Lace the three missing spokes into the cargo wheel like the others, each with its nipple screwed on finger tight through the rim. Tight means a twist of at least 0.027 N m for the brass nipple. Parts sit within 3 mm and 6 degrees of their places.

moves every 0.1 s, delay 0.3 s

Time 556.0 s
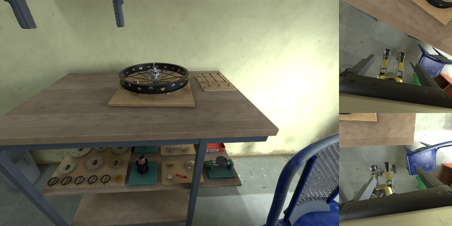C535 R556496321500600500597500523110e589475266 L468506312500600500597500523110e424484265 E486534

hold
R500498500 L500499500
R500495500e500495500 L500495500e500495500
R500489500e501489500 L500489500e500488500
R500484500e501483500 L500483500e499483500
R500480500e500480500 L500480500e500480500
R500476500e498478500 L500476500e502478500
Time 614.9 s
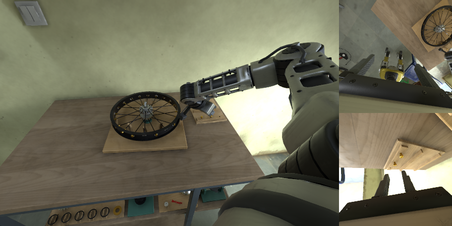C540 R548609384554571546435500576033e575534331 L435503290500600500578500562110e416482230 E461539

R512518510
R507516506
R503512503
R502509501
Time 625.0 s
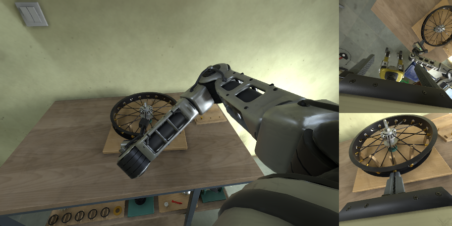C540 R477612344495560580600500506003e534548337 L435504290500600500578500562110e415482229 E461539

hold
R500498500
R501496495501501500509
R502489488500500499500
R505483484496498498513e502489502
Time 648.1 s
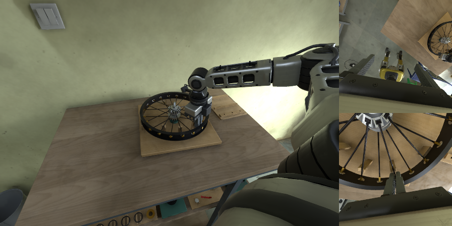C540 R532611362511599503569490571005e585534325 L435504290500600500578500562110e415482230 E461539

R499501499489497511508
R500501500507501494500
R502500500522505480500
R502500501531506471500
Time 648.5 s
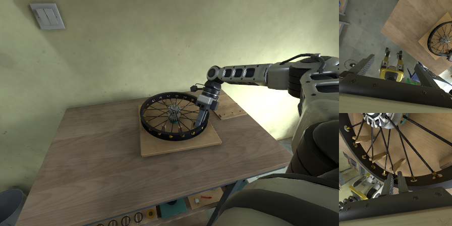C540 R531611361468583455551555566014e583539326 L435504290500600500578500562110e415482230 E461539

R503501502535507466500
R503501503537508465500e486496511
R502499503537507467500e471498519
R501498503531506473500
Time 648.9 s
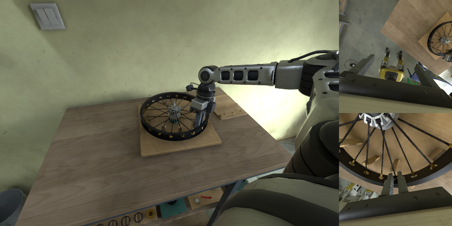C540 R531612361490598481565520574013e587537324 L435504290500600500578500562110e415482230 E461539

R500499502521504482488
R500500501502501498500
R500501499484498513500
R500502498470495526500
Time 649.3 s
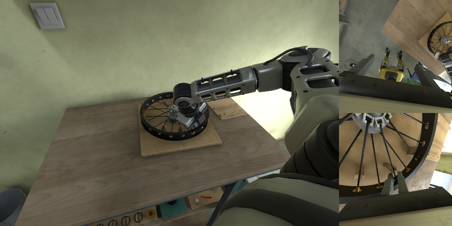C540 R532611363537588530565452559012e578536330 L435504290500600500578500562110e415482230 E461539

R499502497463493533500
R499501497462492536500e519506487 Le499500500
R500500498463492535500e503512497
R500499499468494531500
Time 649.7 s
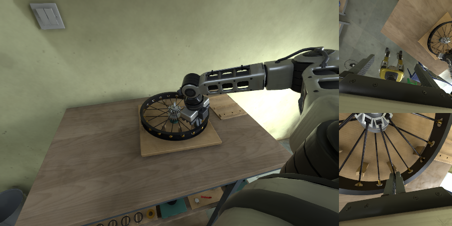C540 R532612362524596516569472567004e583536327 L435504290500600500578500562110e415482230 E461539

R500499499475495524515
R500499499491498509508
R501500500509502492500
R502502500523505478500
